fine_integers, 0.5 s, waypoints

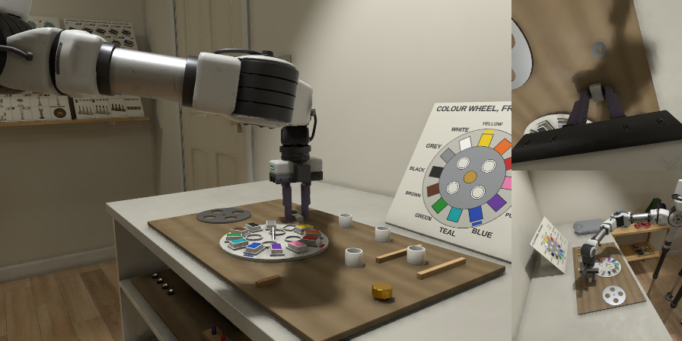R 792 122 31, 0 0 -100, 99 -16 0, 30. Base. Camera 285 -664 273, 45 88 -15, 89 -46 -3
79173,12212,3064,23905,20308,-3,3002,0,0,0

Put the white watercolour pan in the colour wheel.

79173,12172,3490,23911,20299,-2,2,-21,0,0
